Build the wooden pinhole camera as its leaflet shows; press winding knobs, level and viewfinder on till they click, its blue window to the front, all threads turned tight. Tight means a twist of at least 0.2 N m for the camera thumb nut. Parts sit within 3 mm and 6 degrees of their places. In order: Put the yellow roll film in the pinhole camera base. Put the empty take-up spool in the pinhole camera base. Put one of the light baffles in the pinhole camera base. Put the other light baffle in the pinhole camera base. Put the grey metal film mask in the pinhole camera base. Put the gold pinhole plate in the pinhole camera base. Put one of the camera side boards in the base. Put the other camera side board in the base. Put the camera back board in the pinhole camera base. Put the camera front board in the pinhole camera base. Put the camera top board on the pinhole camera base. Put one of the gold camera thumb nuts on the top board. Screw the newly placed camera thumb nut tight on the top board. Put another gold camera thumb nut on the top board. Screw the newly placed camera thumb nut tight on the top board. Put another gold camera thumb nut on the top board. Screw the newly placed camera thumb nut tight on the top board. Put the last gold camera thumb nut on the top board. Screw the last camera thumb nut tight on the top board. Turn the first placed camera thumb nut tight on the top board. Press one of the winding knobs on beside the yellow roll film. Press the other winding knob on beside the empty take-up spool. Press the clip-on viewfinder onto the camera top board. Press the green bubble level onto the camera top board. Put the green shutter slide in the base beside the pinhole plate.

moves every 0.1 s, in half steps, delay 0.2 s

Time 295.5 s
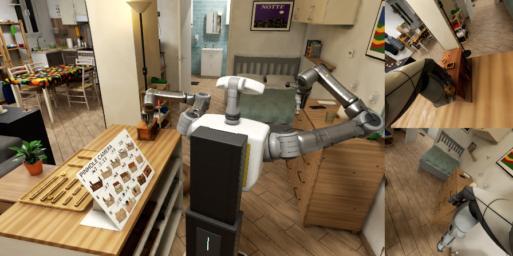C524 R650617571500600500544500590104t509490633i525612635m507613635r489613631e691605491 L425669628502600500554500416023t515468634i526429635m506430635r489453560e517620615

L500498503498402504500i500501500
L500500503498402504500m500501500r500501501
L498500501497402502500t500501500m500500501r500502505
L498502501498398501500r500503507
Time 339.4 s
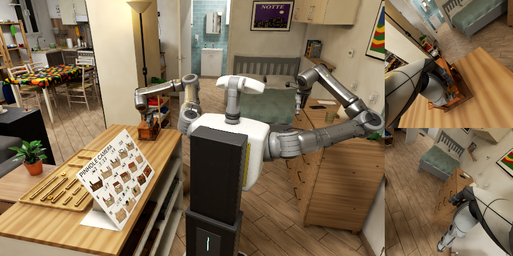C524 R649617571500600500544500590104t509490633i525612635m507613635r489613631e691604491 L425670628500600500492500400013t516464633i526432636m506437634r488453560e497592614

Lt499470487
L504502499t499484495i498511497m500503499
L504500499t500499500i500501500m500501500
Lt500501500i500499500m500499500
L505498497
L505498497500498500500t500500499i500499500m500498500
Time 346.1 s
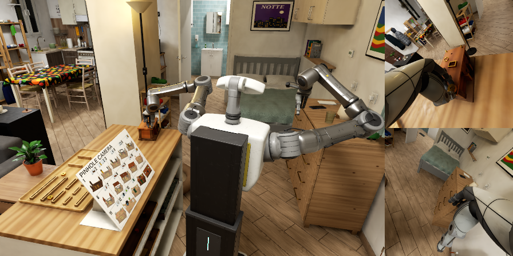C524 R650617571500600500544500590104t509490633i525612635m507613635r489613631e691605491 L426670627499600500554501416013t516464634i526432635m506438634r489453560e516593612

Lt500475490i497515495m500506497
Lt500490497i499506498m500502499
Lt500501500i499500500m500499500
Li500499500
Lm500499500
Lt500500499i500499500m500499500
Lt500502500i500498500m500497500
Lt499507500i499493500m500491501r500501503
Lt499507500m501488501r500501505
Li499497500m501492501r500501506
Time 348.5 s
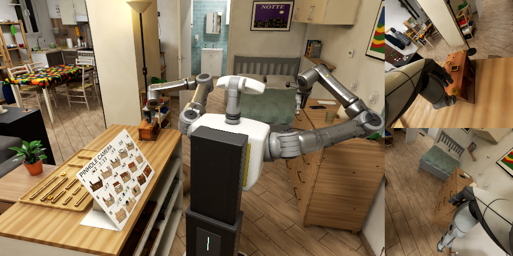C524 R650617571500600500544500590104t509490633i525612635m507613635r489613631e691605491 L427662628500600500554500416031t515473634i526426636m507426635r489457571e518589610

hold
hold
hold
B503503498
B513510494
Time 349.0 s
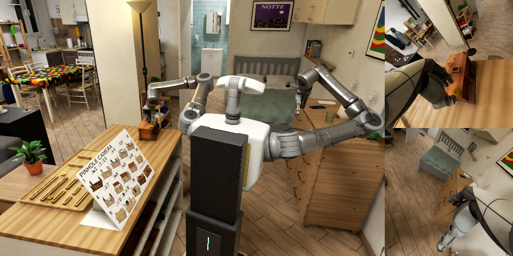C524 R650617572500600500544500590104t509490633i525612635m507613635r489613631e691605491 L427661628500600500554500416031t515473634i526426636m507426635r489457571e518588610

B526520489
B535527485
B537529483
B532525485
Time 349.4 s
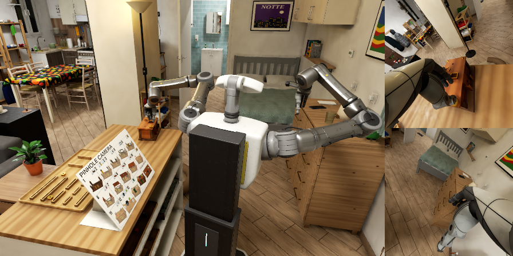C524 R651617576500600500546500589104t509490633i525612635m507613635r489613631e690605495 L429660637500600501552500415031t515473634i525426636m507426635r489457571e519588616

B521516491
hold
hold
hold
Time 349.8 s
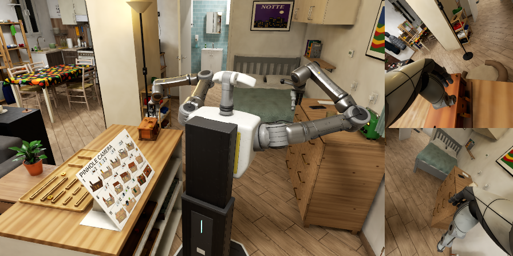C524 R650617589500600499549501587104t509490633i525612635m507613635r489613631e688604505 L431662658500600499549499413031t515473634i525426636m507426635r489457571e521588633

hold
hold
hold
hold
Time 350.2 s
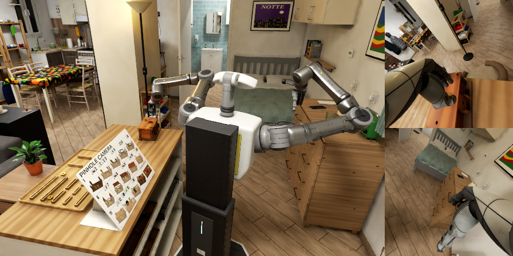C524 R651617587500600500549500587104t509490633i525612635m507613635r489613631e688605505 L432660655500600500549500413031t515473634i525426636m507426635r489457571e521588633

hold
hold
hold
L482498474500494500500i500502500m500501500
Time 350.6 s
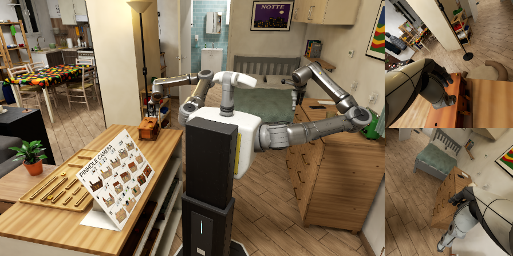C524 R651617587500600500549500587104t509490633i525612635m507613635r489613631e688605505 L431660656500600500549500413031t515473634i525426636m507426635r489457571e521588633

L464498445500488500500t500499500
L447496417500482500500t500492499i500504499m500504499r500500499
L439494406500478500500t500499500i500501500m500501500r500500501e445488509
L436494401500476500500t500496499i500503499m500503499r500500499
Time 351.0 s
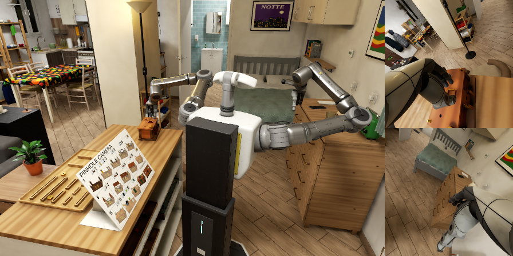C524 R651617587500600500549500587104t509490633i525612635m507613635r489613631e688605505 L427660649500600500554500416029t515472634i525427636m507427635r489457571e518587634

L437496400500476500500t500503501i500499501m500499501r500500501
L437496400500478500500
L437494400499478498500
L436494401499476498500e415492501
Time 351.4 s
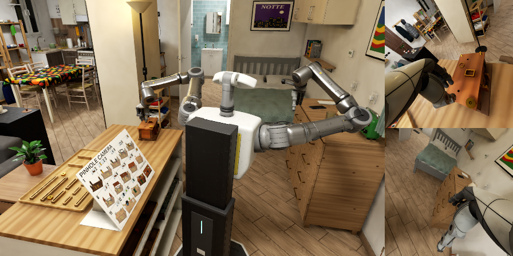C524 R651617587500600500549500587104t509490633i525612635m507613635r489613631e688605505 L414659629500600500567500426025t515470634i526429636m507428635r489457571e505585636

L435496399498476501500e413494495
L437496400498476501500
L437494400498478501500
L439494401500478500500
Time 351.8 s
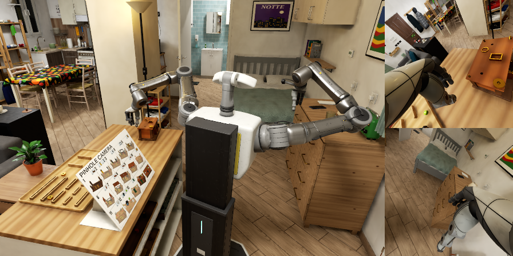C524 R651617587500600500549500587104t509490633i525612635m507613635r489613631e688605505 L401659609500600500578500438028t515471634i526428636m507428636r489457571e486583636

L437494400500476500500
L437494400500476500500
L436494401498476501500
L437494400500478503500
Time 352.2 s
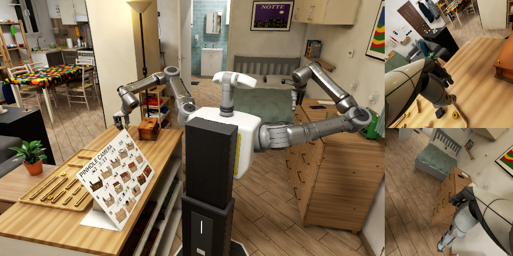C524 R651617587500600500549500587104t509490633i525612635m507613635r489613631e688605505 L388658589501600500587499452028t515471634i526428636m507428636r489457571e465583632

L437494400500478503500
L437494400498476501500
L439494401498476501500
L439494401498476501500
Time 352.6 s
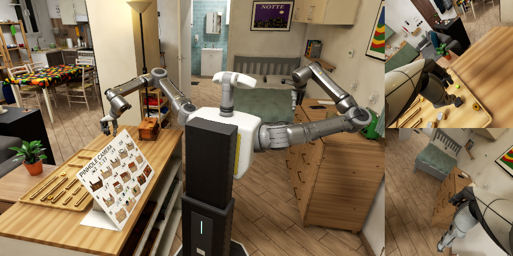C524 R651617587500600500549500587104t509490633i525612635m507613635r489613631e688605505 L375657569501600500594500466028t515471634i526428636m507428636r489457571e446584623

L439494401501476502500
L437494400501476502500
L437494400500478503500
L437494400498478501500
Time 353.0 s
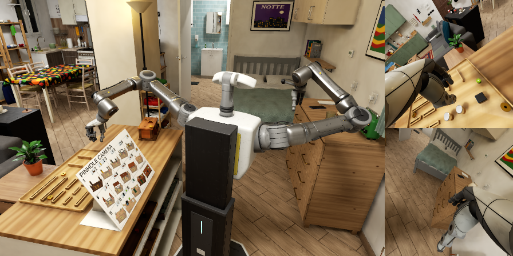C524 R651617587500600500549500587104t509490633i525612635m507613635r489613631e688605505 L362656549501600501598499482028t515471634i526428636m507428636r489457571e430586612

L439494401498476501500
L439494401500476503500
L439494401500474503500
L445496404500470503500
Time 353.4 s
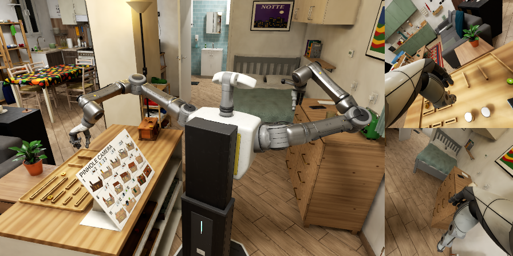C524 R650617587500600500549500587104t509490633i525612635m507613635r489613631e688605505 L349655529501600500600499498028t515471634i526428636m507428636r489457571e417588597

L452500414500464503500
L463502426498462504500
L472502439497460502500
L479502446498460501500
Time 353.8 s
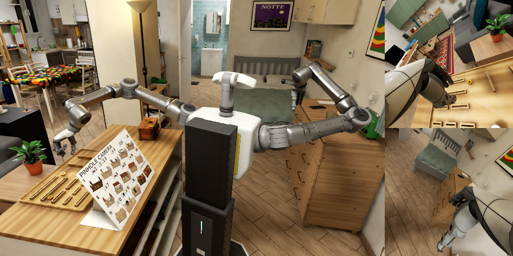C524 R650617587500600500549500587104t509490633i525612635m507613635r489613631e688605505 L338655511501600501598499521028t515471634i526428636m507428636r489457571e408590583

L483504451498460501500
L486506456498460501500
L487506460498460501500
L491506462498460501500
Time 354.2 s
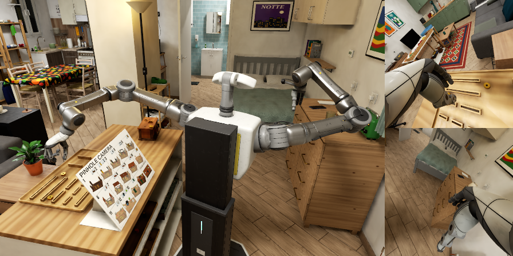C524 R651617587500600500549500587104t509490633i525612635m507613635r489613631e688605505 L334656500501600500588499547028t515471634i526428636m507428636r489457571e405591577

L492506464498460501500
L492506464498460501500
L492506464498460501500
L491506462498460501500
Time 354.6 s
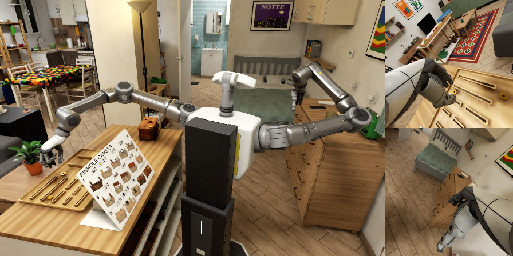C524 R651617587500600500549500587104t509490633i525612635m507613635r489613631e688605505 L332657492501600500572499570028t515471634i526428636m507428636r489457571e404593573

L491506462498460501500
L491510462500460500500
L494512463500460500500
L493520461498460501500
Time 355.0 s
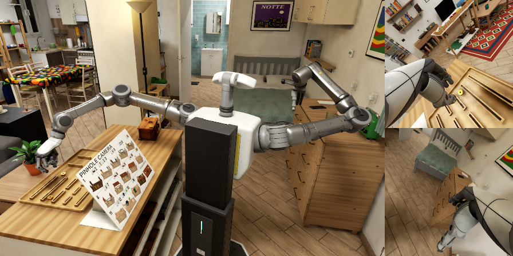C524 R650617587500600500549500587104t509490633i525612635m507613635r489613631e688605505 L330659485500600500549500587028t515471634i526428636m507428636r489457571e402596569

L493530461498462501500
L494550467500466500500
L496564473501474502500
L499574484501486502500
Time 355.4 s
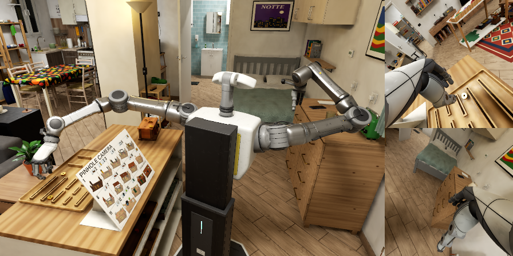C524 R651617587500600500549500587104t509490633i525612635m507613635r489613631e688605505 L329664477501600500523500597028t515471634i526428636m507428636r489457571e399602561

L500574493
L499570498
Re500498500 L500562497e498540497
L502540499
